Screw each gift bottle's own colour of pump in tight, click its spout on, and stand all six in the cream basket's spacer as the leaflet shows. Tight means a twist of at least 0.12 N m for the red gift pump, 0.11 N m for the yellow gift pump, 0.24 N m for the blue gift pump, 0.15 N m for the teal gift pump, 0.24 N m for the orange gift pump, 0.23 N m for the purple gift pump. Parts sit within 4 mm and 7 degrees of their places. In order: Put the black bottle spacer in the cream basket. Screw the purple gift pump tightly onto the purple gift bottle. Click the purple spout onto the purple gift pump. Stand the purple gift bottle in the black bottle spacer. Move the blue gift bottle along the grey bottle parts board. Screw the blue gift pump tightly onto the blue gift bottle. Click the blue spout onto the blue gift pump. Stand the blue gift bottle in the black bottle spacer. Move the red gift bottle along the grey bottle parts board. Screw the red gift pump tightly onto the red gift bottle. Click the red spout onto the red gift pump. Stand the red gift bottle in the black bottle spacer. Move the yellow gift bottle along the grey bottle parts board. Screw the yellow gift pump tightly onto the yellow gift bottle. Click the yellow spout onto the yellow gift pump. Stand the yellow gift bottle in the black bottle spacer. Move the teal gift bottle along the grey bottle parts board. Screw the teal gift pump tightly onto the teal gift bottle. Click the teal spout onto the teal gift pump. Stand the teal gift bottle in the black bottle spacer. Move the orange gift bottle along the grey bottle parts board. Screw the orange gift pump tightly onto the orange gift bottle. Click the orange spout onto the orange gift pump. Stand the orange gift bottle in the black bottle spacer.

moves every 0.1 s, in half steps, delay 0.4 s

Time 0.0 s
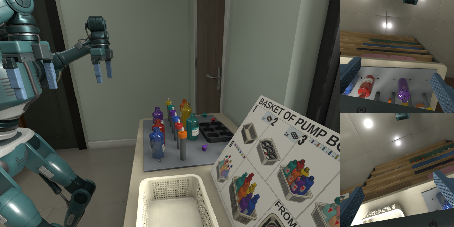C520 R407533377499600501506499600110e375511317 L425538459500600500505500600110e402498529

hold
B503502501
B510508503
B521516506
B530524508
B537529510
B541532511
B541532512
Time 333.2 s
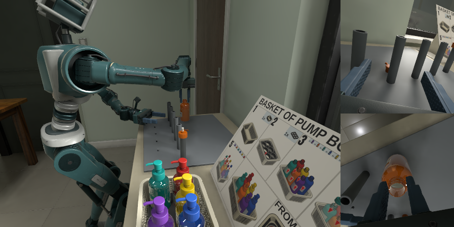C520 R514582506501600501600499494024e496536434 L481591473591500458458500409080e393585560

R502488499
R502476499500498500500
R500458500500496500500
R498442501500494500500
R501426502500490500500
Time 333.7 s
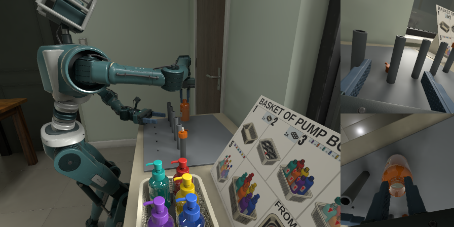C520 R514582506501600501600499494023e496536434 L481591473591500458458500409080e393585560

R500418500500488500500e502448508 Le500502500
R500412500500486500500e500430504
R500412500500484500500e496424502
R488420493500482500500e493428495
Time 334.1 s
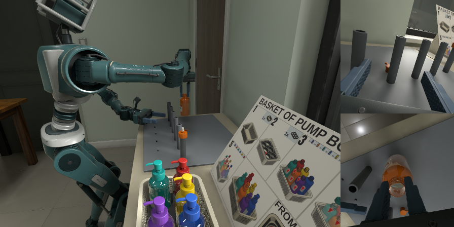C520 R514572506501600501600499498023e497532434 L482591473591500458458500409080e393585560

R472436480499478498500e492438475
R456462459499474498500e492458453
R442486446500472500500
R434502443499472503500
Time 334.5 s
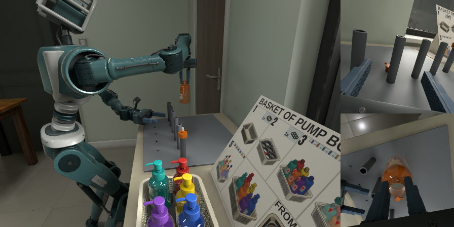C520 R514556506500600501600500508023e497519435 L481591473591500458458500409080e393586560

R432500444499472503500
R432500444500470500500
R432500442500470500500
R432500442498470501500e489502445
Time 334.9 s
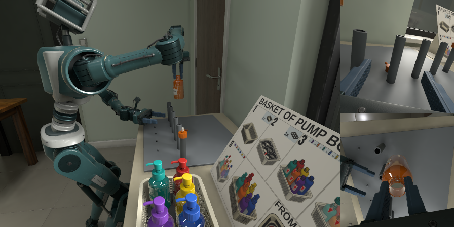C520 R504548497501600501596499528023e495510427 L481591473591500458458500409080e393586560

R434504443498472501500
R441516449501472502500
R453534459501472502500
R474558475498476501500
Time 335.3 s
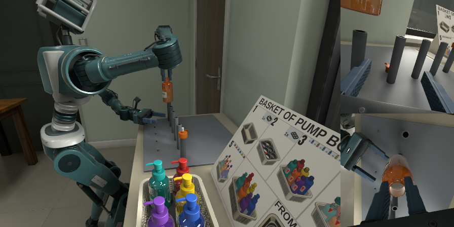C520 R489548485501600501588499548023e494512415 L482591473591500458458500409080e393586560

R493576490498482501500
R502580499500486500500
R502576499500488500500e498526492
R499566498
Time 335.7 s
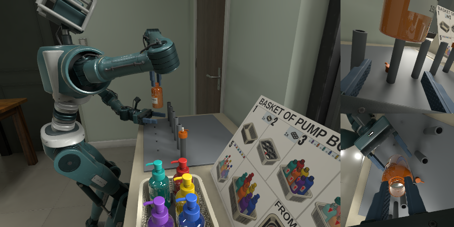C520 R478553476501600501576499565023e491514404 L481591473591500458458500409080e393586560

R499558498
R499548498
R499538498
R500530500
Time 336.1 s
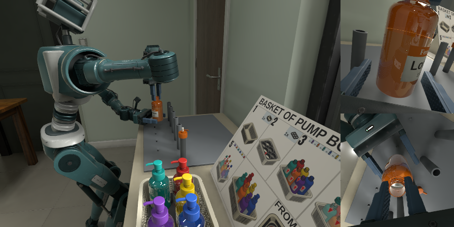C520 R478570475500600501569499573023e490521402 L482591473591500458458500409080e393586560

R500522500
hold
hold
hold
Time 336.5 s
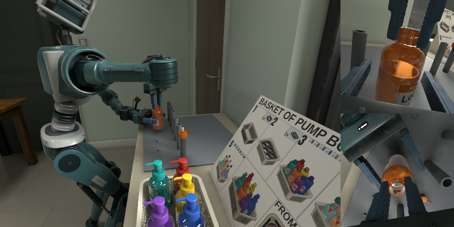C520 R478580475500600501569499573023e490525401 L482591473591500458458500409080e393586560

R500502500
L500500500500500500460
R500502500 L500500500500500500460
L500500500500500500460
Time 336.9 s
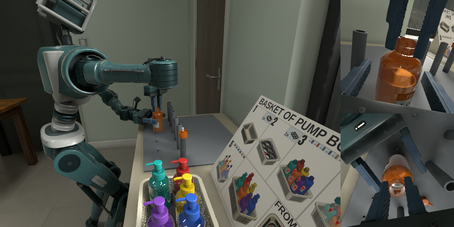C520 R478582475500600501569499573023e490526401 L482591473591500458458500409080e393586560

L500500500500500500460
L500500500500500500460
L500500500500500500460
R500504500500500500523 L500500500500500500490
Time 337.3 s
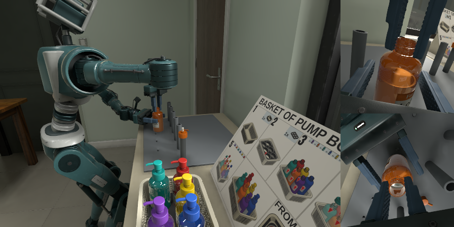C520 R478582475500600501569499573023e490527401 L481591473591500458458500409065e393586560

L500500500500500500490
L500500500501500502490
hold
hold
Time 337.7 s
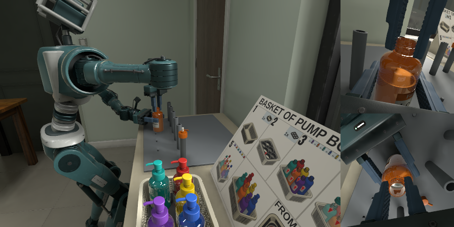C520 R478582475500600501569499573023e490527401 L481591473591500458458500409053e393586560

hold
R500498500
R499488498500496500500
R499476498500492500500
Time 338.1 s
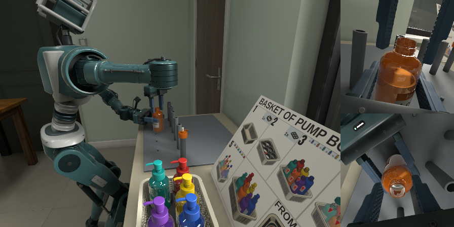C520 R478583475500600501569499573046e490527401 L481591473591501458458500409053e394586560

R498462501500490500500
R501456497500486500500
R509458478500478500500
R518466455500474500500
R525482441500472500500
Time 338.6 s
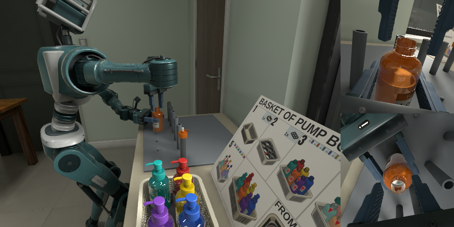C520 R478579475500600501566499575046e490526401 L481591473591501458458500409053e394586560

R531494431500470500500
R533500426498468501500
R532500424498468501500
R530500425500470500500
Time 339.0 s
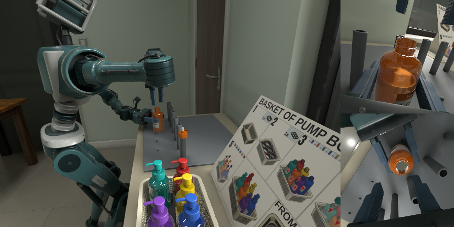C520 R480571469500600501553499585046e488523396 L481591473591501458458500409053e394586560

R530500425500470500500
R531500427500470500500
R531500427497470499500
R532500424497468499500
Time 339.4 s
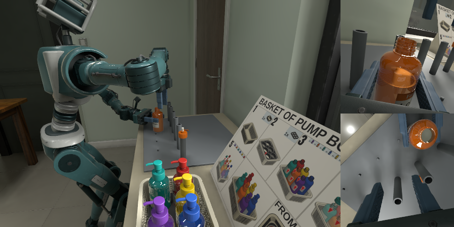C520 R487571453500600501532499595046e477525381 L481591473591501458458500409053e394586560

R532500424500468500500
R530500425500470500500
R531502422500470500500
R530500425499468498500e461506479
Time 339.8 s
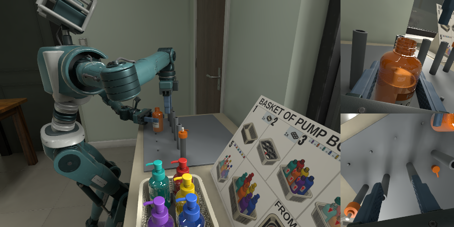C520 R492571439499600501513499599046e464525370 L481591473591501458458500409053e394586560

R530500430499468498500
R528508435498472501500
R523520442498474501500
R512534465499482498500
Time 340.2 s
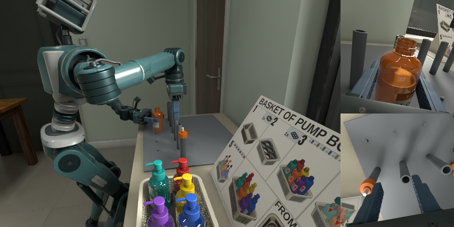C520 R499571421499600501488499599046e453525363 L481591473591501458458500409053e394586560

R504544489499490498500
R500544500500494500500e500506500 Le500498500
R501538502500494500500
R500528500
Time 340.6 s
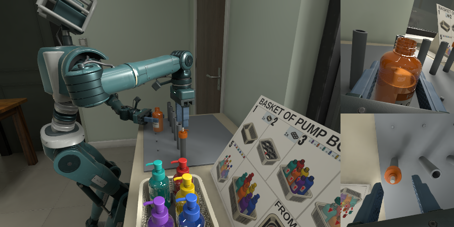C520 R504574408499600501468499595046e447526360 L481591473591501458458500409053e394586560

R499520498500498500500
hold
R502502499
hold
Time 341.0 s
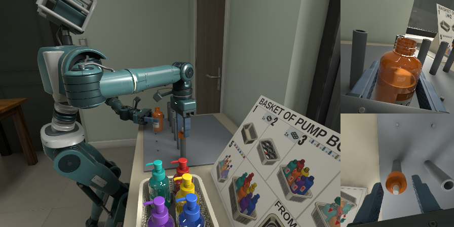C520 R505582407499600501463499593046e446526360 L482591473591501458458500409053e394586560

hold
R498502501
R498502501500500500494
hold
R500500500500500500494
R500500500500500500494
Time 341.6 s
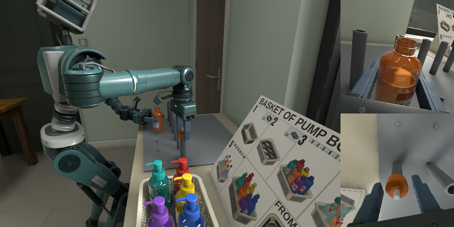C520 R505584407499600501463499593046e446526360 L482591473591501458458500409053e394586560

R500500500500500500494
R500500500500500500494
R500500500500500500494
hold
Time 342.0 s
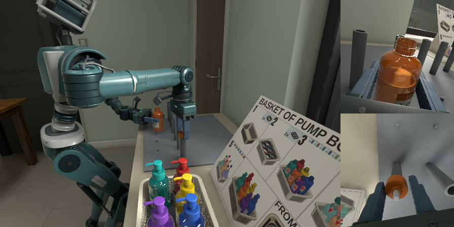C520 R505585407499600501463499593037e446526360 L482591473591501458458500409053e394586560

R500498500
R500484500
R500466500
R501446502
R501432502
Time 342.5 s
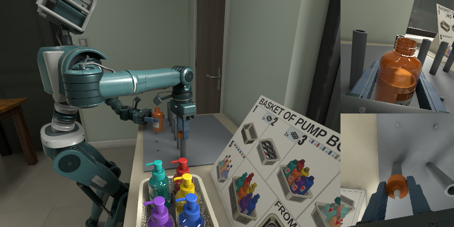C520 R505585407499600501463499593031e446526360 L482591473591501458458500409053e394586560

R502422499
R501418497
R499416498
R499420503500498500500
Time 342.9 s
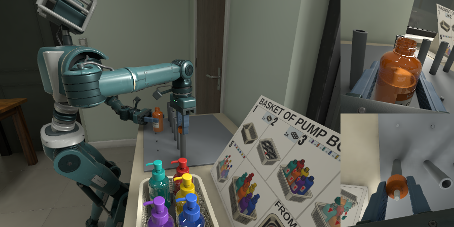C520 R505578407499600501463499593031e446526360 L482591473591501458458500409053e394586560

R493436521500488500500
R483458542498478501500
R476480556498470501500
R473494562500468500500
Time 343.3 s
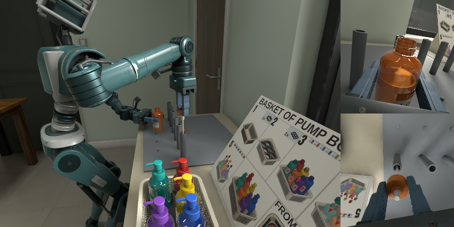C520 R505563407499600501463499593031e448526361 L482591473591501458458500409053e394586560

R472502565500466500500
R473502567500466500500
R474502569501464502500
R473502567501464502500
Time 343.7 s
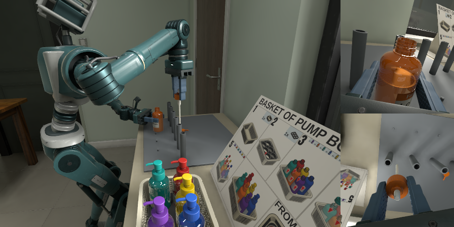C520 R502550414499600500450500587031e455525364 L482591473591501458458500409053e394586560

R473502567501466502500
R474502569502466499500
R474500569502466499500e543490537
R471500568500464500500
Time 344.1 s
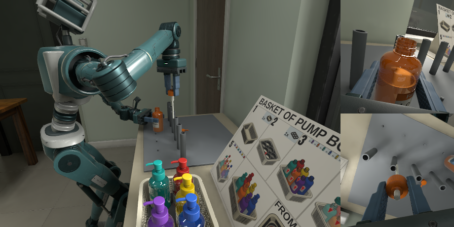C520 R496551429499600499430500571031e462525368 L481591473591501458458500409053e394586560

R471500568500464500500e543486548
R472502570501464502500
R473500571501464502500
R472500570500466500500
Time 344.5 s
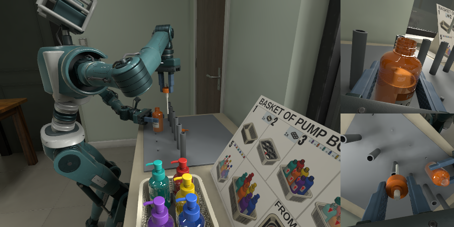C520 R490551443499600500414500551031e472523376 L482591473591501458458500409053e394585560

R475500563502468499500
R477498558502470499500
R480500550501474502500
R482500540500478500500
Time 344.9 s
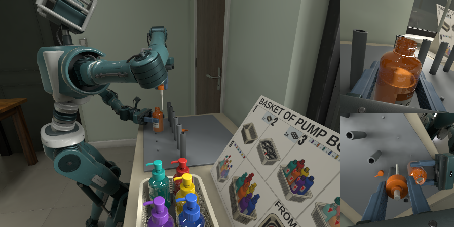C520 R484551458499600499403499526031e482521387 L482591473591501458458500409053e394586560

R487500529500484500500e512490530
R492500520500490500500
R496502511501494502500
R498502505
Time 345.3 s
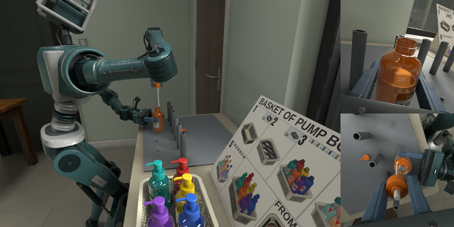C520 R479551471499600499400499504031e489519400 L481591473591501458458500409053e394585560

hold
hold
R502510499
R501522497
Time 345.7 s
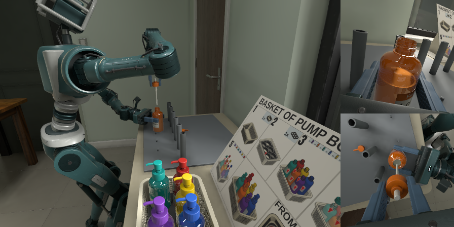C520 R477551475499600499400499495031e492518405 L481591473591501458458500409053e393585560

R501536497
R499546498
R497556499
R498558501
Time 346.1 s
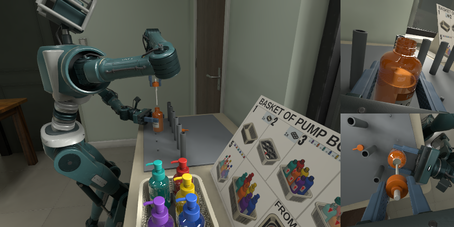C520 R477552476499600499400499495031e491519405 L481591473591501458458500409053e393585560

R498558501
R498554501
R500546500
R500538500
